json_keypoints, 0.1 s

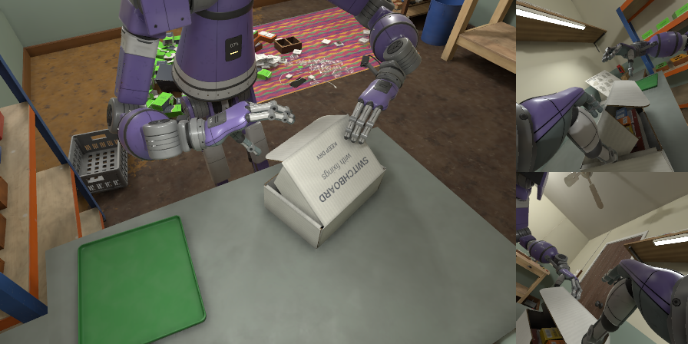R 391 -111 228, 39 74 -55, 24 49 84, 96, tips 15 -13 122, 21 102 125, 4 106 125, -13 107 121. L 432 108 150, 14 -47 -87, -38 78 -49, 74, tips 15 -3 125, 21 -93 125, 4 -90 125, -13 -91 122. Base. Camera 820 -409 677, -58 35 -74, 54 84 -3
{"right": {"points": [343.8, -199.4, 293.6, 376.7, -139.2, 179.3, 404.8, -82.1, 276.3], "thumb": [15.4, -12.8, 122.4], "index": [20.9, 102.3, 125.3], "middle": [3.7, 105.8, 125.1], "ring": [-12.5, 106.8, 121.5]}, "left": {"points": [415.6, 165.2, 254.1, 414.1, 145.1, 126.9, 450.0, 71.7, 172.5], "thumb": [14.9, -3.1, 124.6], "index": [21.0, -93.3, 124.9], "middle": [4.3, -90.0, 125.0], "ring": [-12.7, -90.9, 121.8]}, "base": [0.0, 0.0, 0.000]}

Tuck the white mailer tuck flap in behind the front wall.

{"right": {"points": [332.9, -152.3, 288.2, 371.5, -89.7, 177.2, 399.9, -37.8, 276.3], "thumb": [15.3, -13.3, 122.4], "index": [21.1, 105.9, 124.0], "middle": [3.7, 106.0, 125.1], "ring": [-12.5, 106.9, 121.4]}, "left": {"points": [415.2, 166.0, 253.6, 414.5, 144.6, 127.2, 449.0, 73.7, 171.3], "thumb": [14.9, -3.4, 124.7], "index": [21.8, -86.9, 125.7], "middle": [4.3, -90.1, 125.0], "ring": [-12.6, -91.1, 121.8]}}
